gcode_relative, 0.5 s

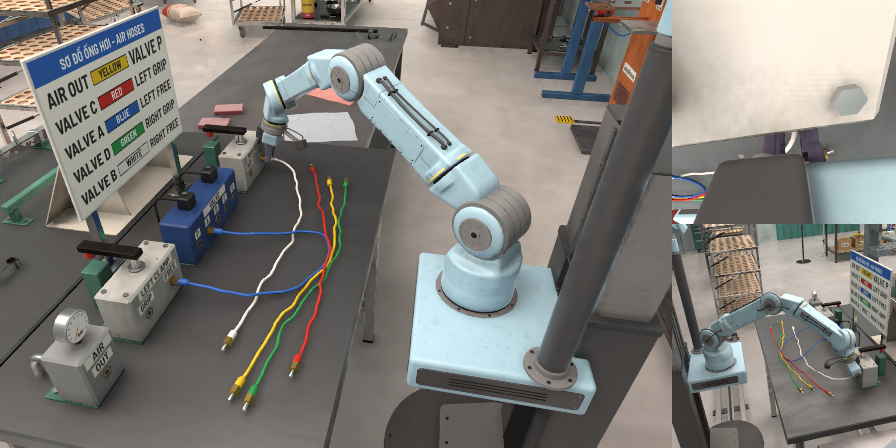R 633 -380 52, 24 0 -97, -1 -100 -1, 13. Base. Camera 199 798 692, 16 -80 -58, -98 -20 0

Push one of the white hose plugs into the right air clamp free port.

G91 G1 X-8.0 Y-0.1 Z0.3 A0.0 B0.0 C0.0 S0.0
